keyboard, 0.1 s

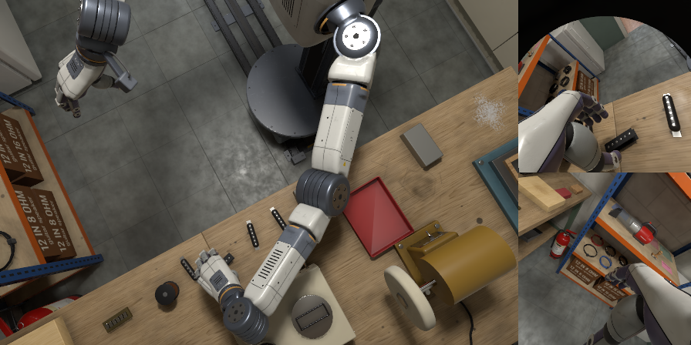R -331 746 267, 0 100 0, -87 0 -48, 96, tips 15 -12 123, 21 106 124, 4 106 125, -13 107 122, -28 104 102. L -85 959 -99, 0 100 1, 70 1 -71, 55, tips 15 -13 124, 21 -82 125, 4 -83 125, -12 -84 122, -27 -86 109. Camera 1898, 1 99 15, 100 -1 0

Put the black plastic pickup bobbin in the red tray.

L> a1 s1 z3
